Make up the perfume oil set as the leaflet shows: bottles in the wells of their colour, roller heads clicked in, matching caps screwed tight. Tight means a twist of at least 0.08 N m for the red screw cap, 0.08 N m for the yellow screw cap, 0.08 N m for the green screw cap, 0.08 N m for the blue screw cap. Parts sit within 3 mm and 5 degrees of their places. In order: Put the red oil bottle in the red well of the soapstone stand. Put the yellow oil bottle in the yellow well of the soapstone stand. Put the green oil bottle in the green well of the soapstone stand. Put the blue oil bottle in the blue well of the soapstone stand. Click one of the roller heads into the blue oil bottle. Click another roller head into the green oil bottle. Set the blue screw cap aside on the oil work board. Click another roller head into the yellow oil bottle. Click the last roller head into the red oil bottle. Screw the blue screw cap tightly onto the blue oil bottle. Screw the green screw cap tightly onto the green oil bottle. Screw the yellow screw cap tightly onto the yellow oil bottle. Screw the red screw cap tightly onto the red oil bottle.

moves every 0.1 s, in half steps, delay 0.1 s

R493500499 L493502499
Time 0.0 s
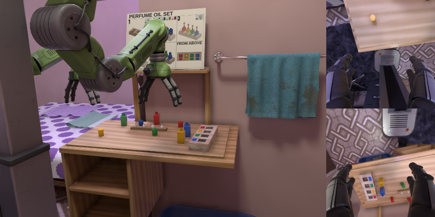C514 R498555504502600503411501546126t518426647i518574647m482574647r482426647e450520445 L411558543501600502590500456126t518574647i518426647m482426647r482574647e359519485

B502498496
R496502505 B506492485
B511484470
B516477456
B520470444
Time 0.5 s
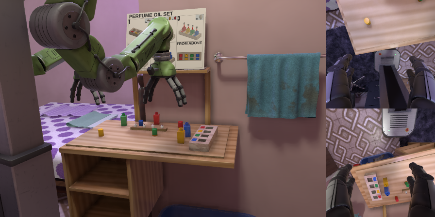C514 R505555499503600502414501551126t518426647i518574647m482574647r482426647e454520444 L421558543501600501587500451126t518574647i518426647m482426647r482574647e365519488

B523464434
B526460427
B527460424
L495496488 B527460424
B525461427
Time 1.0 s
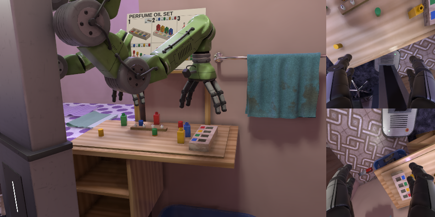C514 R538556476502600500429502570126t518426647i518574647m482574647r482426647e472520431 L467560540500600500572500431126t518574647i518426647m482426647r482574647e395519495

R493498459504500501500 L493488462 B498502502
B495504491
R499502486500500500500 L500500484500500500500
L521506497500500503500
L529512509
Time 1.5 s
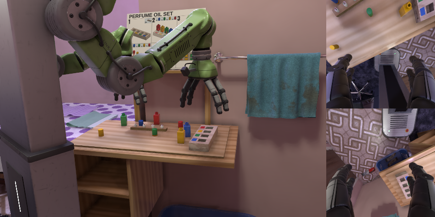C514 R531552468506600502430502572126t518426647i518574647m482574647r482426647e467519423 L463557533503600502571499429126t518574647i518426647m482426647r482574647e394518492

R555528516499500507500
hold
L499504504
R515506489
L503500487502500501500
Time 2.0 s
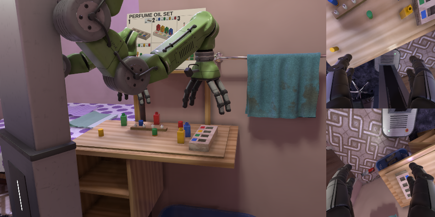C514 R539555472503600501430501571126t518426647i518574647m482574647r482426647e472519426 L469558536501600501571500430126t518574647i518426647m482426647r482574647e398518494

R486496485501500498500 L488498487501500498500 B500500500
hold
B499501500
R523516504499500504500 L524510505499500504500
hold
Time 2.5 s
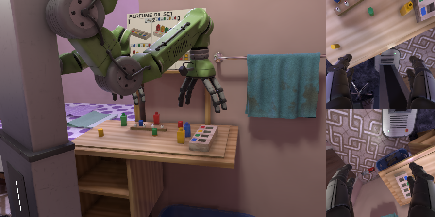C514 R535553469504600502430501571126t518426647i518574647m482574647r482426647e470519425 L465557533502600502571500430126t518574647i518426647m482426647r482574647e396518493

R499502510500500500500 L498506509500500500500 B500500500
R499506507499500502500 L502506507500500500500 B500500500
hold
hold
hold
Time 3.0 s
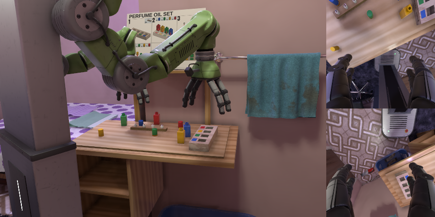C514 R535553471504600501430502571126t518426647i518574647m482574647r482426647e469518424 L466557535502600502571499429126t518574647i518426647m482426647r482574647e395518492

hold
R512512495 L513508498499500502500
L514508502
R506506505500500500500
L508508507499500502500
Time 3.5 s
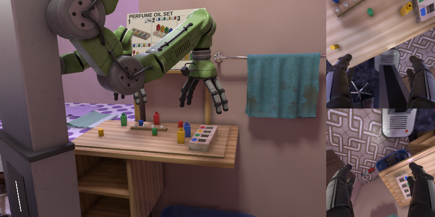C514 R535554469503600502430501571126t518426647i518574647m482574647r482426647e470519425 L465557534502600502571500429126t518574647i518426647m482426647r482574647e395518492

hold
R493498499 L486500501501500498500
L479498497
hold
R498502496 L487500494501500498500
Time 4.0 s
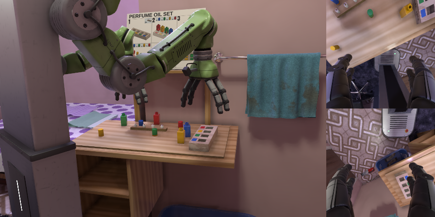C514 R535553470504600502429501571126t518426647i518574647m482574647r482426647e470519425 L466557534502600501571499430126t518574647i518426647m482426647r482574647e396518493

hold
R496500499500500500500 L496502499t500496500i500504500m500504500r500496500
L500502500t500490500i500510500m500510500r500490500
Lt500488500i500512500m500512500r500488500
Lt500490500i500511500m500511500r500489500
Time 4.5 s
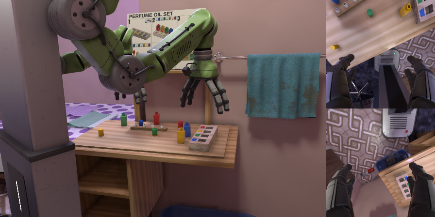C514 R535553470503600502429501570126t518426647i518574647m482574647r482426647e470518425 L466556533502600502571500430113t518564647i518436647m482436647r482564647e395517492

Lt500493500i500511500m500511500r500489500
Lt500495500i500511500m500511500r500489500
Lt500495500i500511500m500511500r500489500
Lt500494500i500511500m500511500r500489500
R494500498 L494502498t500493500i500511500m500511500r500489500
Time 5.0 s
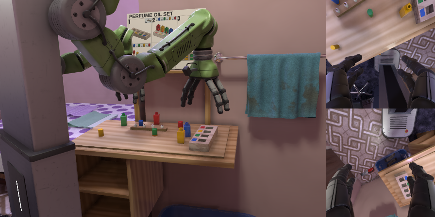C514 R535553470503600502429501570126t518426647i518574647m482574647r482426647e470518425 L466556533503600502571499430085t518554647i518452647m482452647r482548647e395517492

Lt500492500i500504500m500504500r500496500
Lt500491500i500505500m500505500r500495500
R499502502 L500504500t500491500
Lt500501500i500504500m500504500r500496500
Lt500499499i500507499m500507499r500493499
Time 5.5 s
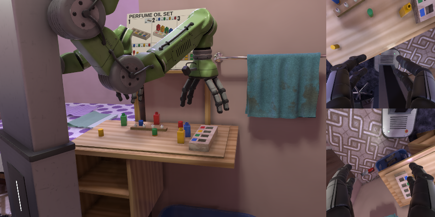C514 R535553470503600502429501570126t518426647i518574647m482574647r482426647e470518425 L466556533503600502571499430066t518542647i518460647m482460647r482540647e395517492

Lt500496499i500510498m500510498r500490498
R487504521 Lt500498500i500499500m500499500r500501500
R474508557e545504537 Lt500497500i500499500m500499500r500501500
R480514581e556500549 Li500494501m500494501r500506501
R506518582e565500562
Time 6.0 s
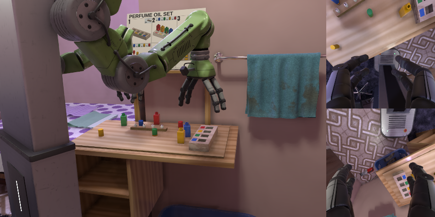C514 R533554479503600501429501571126t518426647i518574647m482574647r482426647e473518427 L466556533503600502571500430060t518540646i518464646m482464646r482536646e395517492

R532520567e567498566 Le535504527
R546516551e570500566
R552512532e568504559
R551508515e565506551
R541504501e557502539
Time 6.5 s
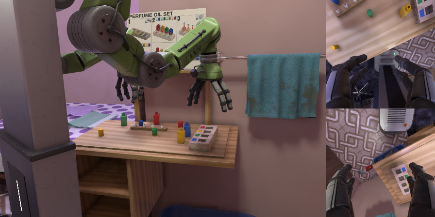C514 R546558491503600501429501571126t518426647i518574647m482574647r482426647e484517438 L466556534503600502571499430062t518539646i518461647m482461647r482539647e395517492

R527500494e546500529
R512500492
hold
hold
hold
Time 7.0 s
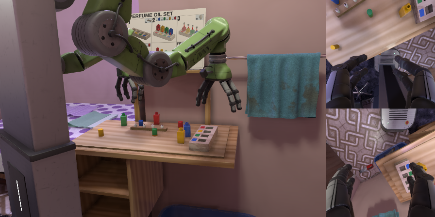C514 R550558490503600502429501571126t518426647i518574647m482574647r482426647e487517439 L466556533503600502571500429062t518539646i518461647m482461647r482539647e395517492

hold
hold
R493502502
R490502502
R489502501
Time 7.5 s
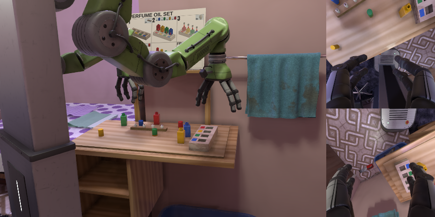C514 R550558491503600502429501571126t518426647i518574647m482574647r482426647e487517439 L466556533503600502571499430062t518539646i518461647m482461647r482539647e395517492

hold
hold
hold
B500499498
B501496487
B502491470
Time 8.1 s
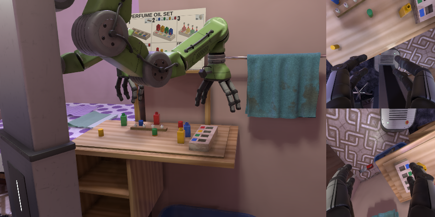C514 R550558490503600502430501571126t518426647i518574647m482574647r482426647e487517438 L467556533503600502571499429062t518539646i518461647m482461647r482539647e396517492

B502486452
B502482440
B502481436
B503482439
B502485448
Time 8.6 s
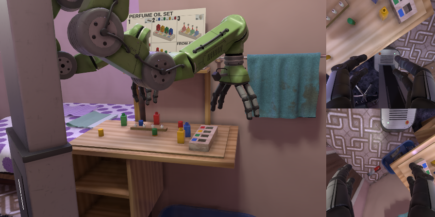C514 R562558461503600501444501583126t518426647i518574647m482574647r482426647e490517420 L488556519503600501556500417062t518539646i518461647m482461647r482539647e411517492

B501489463
B499496482
hold
hold
hold
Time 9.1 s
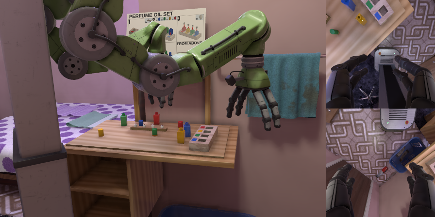C514 R567558445504600501452501588126t518426647i518574647m482574647r482426647e492517414 L499556509503600501548500412062t518539646i518461647m482461647r482539647e419517491

hold
hold
hold
hold
hold
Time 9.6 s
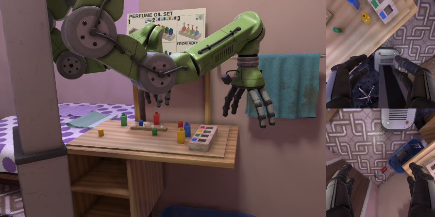C514 R565558447504600501451501587126t518426647i518574647m482574647r482426647e489517415 L496556511503600501549500413062t518539646i518461647m482461647r482539647e416517491

hold
hold
R495500506 L495504509 B500500501
R496500505 Le544508517
hold
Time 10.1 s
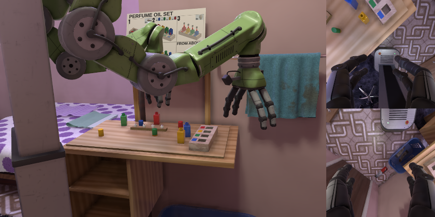C514 R565558446504600501452501588126t518426647i518574647m482574647r482426647e490517415 L496556511503600501549500413062t518539646i518461647m482461647r482539647e417518491

L490504505500494500500
L491504516499480502500
L493512536496460505500
L491522559493436508500
L490528581489418509500
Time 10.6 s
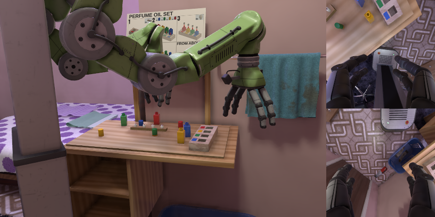C514 R564558446504600501451501587126t518426647i518574647m482574647r482426647e489517415 L496557516501600500565499424062t518539646i518461647m482461647r482539647e421519492

L490530594488408508500
L487530597486402507500
Re535500509 L484532598486400504500e566516552
L483532596486400501500t500495500i500505500m500505500r500495500e555506553
L482532593486402498500
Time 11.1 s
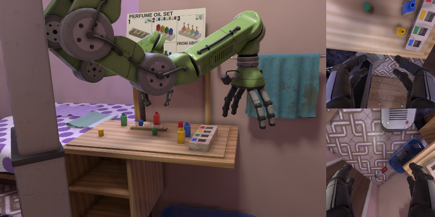C514 R564558447504600501452501587126t518426647i518574647m482574647r482426647e489517415 L494564539500599486600500499062t518539646i518461647m482461647r482539647e432522499

L482530591487402497500t500495500i500505500m500505500r500495500
L482530591488400492500t500499500i500501500m500501500r500499500
L484528589489402491500t500493499i500511498m500511498r500489498
L482528591492402488500t500498500i500503500m500503500r500498500
L484528592493400486500t500494499i500509498m500509498r500491498
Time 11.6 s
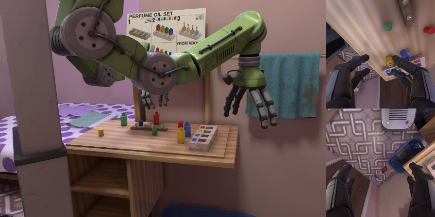C514 R565558447504600501451501587126t518426647i518574647m482574647r482426647e490517414 L492572562521596482563501577044t518531646i518470646m482470646r482530646e436530509

L485528590496400486500t500501501i500498501m500498501r500502501
L488528590499400486500
L489528589503400484500i500496501m500496501
L490528587506400484500
L492530586509400484500
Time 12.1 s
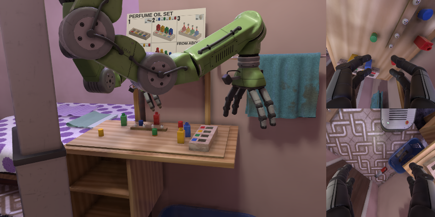C514 R564558447504600501452501588126t518426647i518574647m482574647r482426647e489517415 L490579586539592507480501598045t518531647i518470647m482470647r482531647e434536511

L492530586510400485500
L490528584513400488500
L491524580514406491500
L494524571514418493500
L497522558514434496500
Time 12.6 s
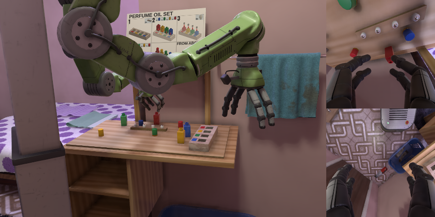C514 R564558446504600501452501588126t518426647i518574647m482574647r482426647e489517414 L488585608525586544412502548046t518531647i518469647m482469647r482531647e436538513

L499518544511452496500
L499510528507472498500
L498506511503488500500
hold
hold
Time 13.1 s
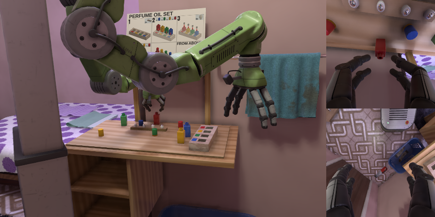C514 R566558447504600501451501587126t518426647i518574647m482574647r482426647e490517414 L488588617511583554402501519046t518531647i518469647m482469647r482531647e440537516

hold
hold
hold
hold
hold
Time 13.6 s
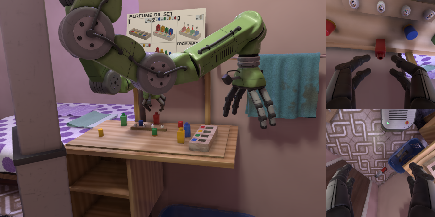C514 R564558446504600501452501588126t518426647i518574647m482574647r482426647e488517414 L488588616512583555402501520046t518531647i518469647m482469647r482531647e439537516

hold
hold
L494504500
L493506502
hold
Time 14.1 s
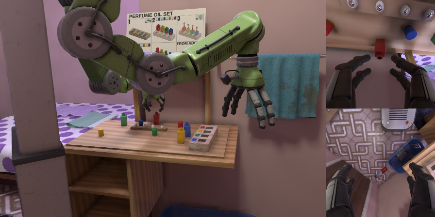C514 R564558447504600501452501588126t518426647i518574647m482574647r482426647e489517414 L488588617512583555402501519046t518531647i518469647m482469647r482531647e439537516

hold
hold
L495504503
L498518511
L502534523500498500500
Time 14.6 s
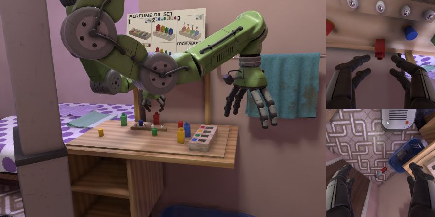C514 R566558447504600501451501587126t518426647i518574647m482574647r482426647e490517414 L488589617511583555402501519046t518531647i518469647m482469647r482531647e440537517

L505542528
L505540528
L502536523500500500500
L500528516
L499514507
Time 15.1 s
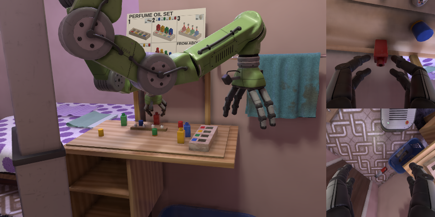C514 R564558447504600501452501588126t518426647i518574647m482574647r482426647e488517415 L490598623511583555402500519046t518531647i518469647m482469647r482531647e442535523

hold
L495498496
Lt500497500i500503500m500503500r500497500
Lt500491500i500509500m500509500r500491500
Lt500487500i500512500m500512500r500487500
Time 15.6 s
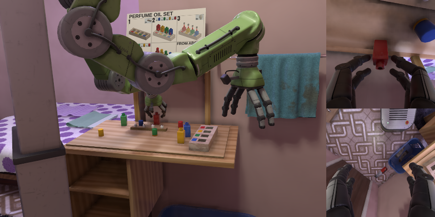C514 R564558446504600501452501588126t518426647i518574647m482574647r482426647e489517414 L490599624511583555402500519043t518529647i518471647m482471647r482529647e442535523

Lt500488500i500512500m500512500r500488500
Lt500494498i500509497m500509497r500491497
Lt500485493i500523490m500520491r500480491
Lt500476487i500536481m500529483r500471483
Lt500474487i500536481m500525486r500475485
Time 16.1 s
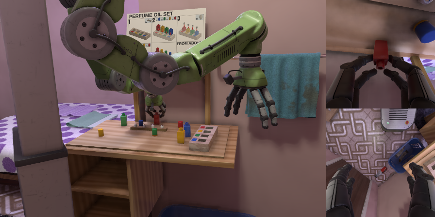C514 R566558446504600501451501587126t518426647i518574647m482574647r482426647e491517415 L490599623510583555402501518027t518521647i518478647m482488643r482512644e444535523

Li500536480r500482489
Li500537480m500518490
hold
L494500498
L491486489
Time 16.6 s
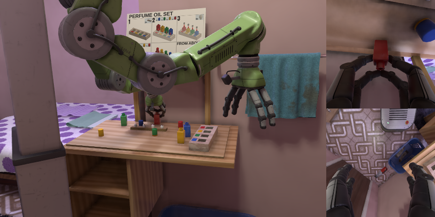C514 R564558447504600501452501588126t518426647i518574647m482574647r482426647e488517415 L490599624511583555402501519025t518520646i518479646m482495640r482505640e442535523

L488468477
L484456460
L488456444
L511466433500502500500
L542478430500504500500
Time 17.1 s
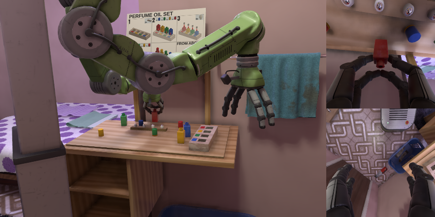C514 R564558447504600501452501587126t518426647i518574647m482574647r482426647e489517414 L488590615511583555402501519025t518520646i518479646m482495640r482505640e438538512

L568488434500506500500
L585492439497506500500
L595496445497506500500
L601500448498506499500
L600502446498508499500
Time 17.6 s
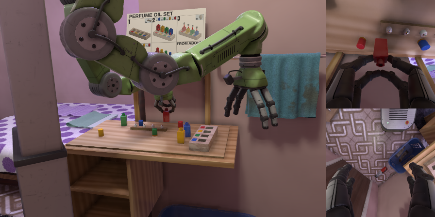C514 R565558446504600501452501588126t518426647i518574647m482574647r482426647e490517415 L509586596513583555403500523025t518520646i518479646m482495640r482505640e443538509

L598500448498508499500
L597498449498508499500
L596498448498508499500
L595496445498508499500
L594496444498506499500
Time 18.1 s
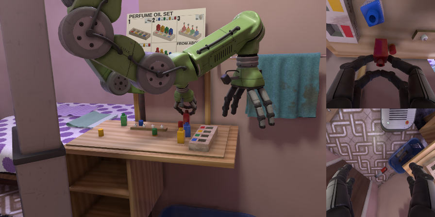C514 R564558447504600501452501588126t518426647i518574647m482574647r482426647e488517414 L535586583517583553404500529025t518520646i518479646m482495640r482505640e454535510

L585498452500506500500
L572504460498506499500
L551508472
L530510484498504499500
L511510494
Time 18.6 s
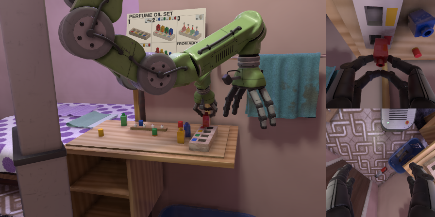C514 R565558446504600501451501587126t518426647i518574647m482574647r482426647e489517414 L555587571518583553405500533025t518520646i518479646m482495640r482505640e467530510

hold
hold
hold
hold
hold
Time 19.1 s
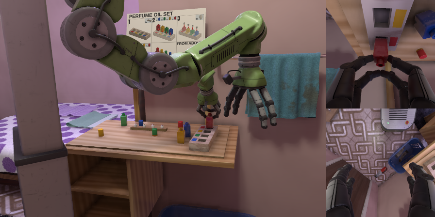C514 R565558447504600501451501587126t518426647i518574647m482574647r482426647e489517414 L556588571519583552406500534025t518520646i518479646m482495640r482505640e467530511

L493498499
hold
hold
L494494500
L496490499
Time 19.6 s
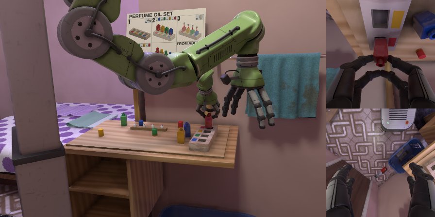C514 R564558446504600501452501588126t518426647i518574647m482574647r482426647e488517414 L555587571519583552406500534025t518520646i518479646m482495640r482505640e466530510

L494490498501500498500
L491494495
hold
hold
L494500500
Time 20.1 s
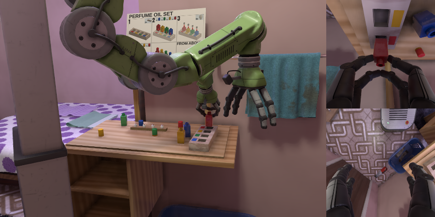C514 R565558447504600501451501587126t518426647i518574647m482574647r482426647e490517414 L556585570520582553406501534025t518520646i518479646m482495640r482505640e466531510

hold
hold
hold
hold
hold
